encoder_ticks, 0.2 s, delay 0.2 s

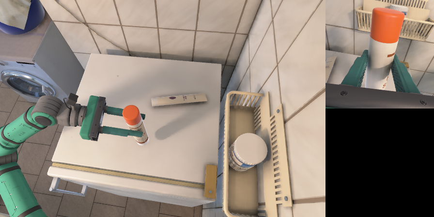R joints -52 92 50 117 -130 -49 -165, 492 -232 1441, 5 -97 -24, -100 -5 0, 47. Camera 268 -372 2056, 42 11 -90, 15 -99 -6
1461,3093,2618,3383,564,1486,169,47

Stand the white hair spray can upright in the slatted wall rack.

1536,3192,2568,3237,518,1439,166,37
